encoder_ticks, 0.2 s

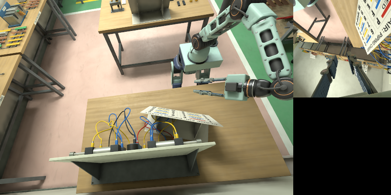R joints -17 26 -18 79 -39 109 -94, 425 -148 398, -48 -68 -55, 85 -21 -49, 32. Torso joints 368. Base. Camera 739 -357 967, -46 -6 -89, 9 99 -11
1854,2343,1843,2946,1607,3288,979,32,368,0,0,2048

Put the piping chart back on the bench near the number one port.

done
